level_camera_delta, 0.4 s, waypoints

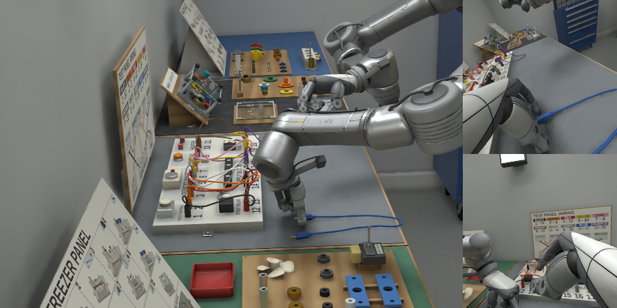R 160 538 1689, -39 64 -66, -91 -39 16, 10, tips 15 32 135, 16 69 135, 7 47 80, -11 44 71. L 120 730 1558, 26 97 2, 7 0 -100, 12, tips 16 -31 122, 18 -70 124, 6 -47 80, -10 -44 71. Base. Camera 734, -2 34 94, 100 5 0

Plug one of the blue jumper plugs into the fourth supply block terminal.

R500500500500500500501t500500500i500501500m500500500r500500500 L500500500500501500494t501496500i500505500m501500499r500500500 B500500500
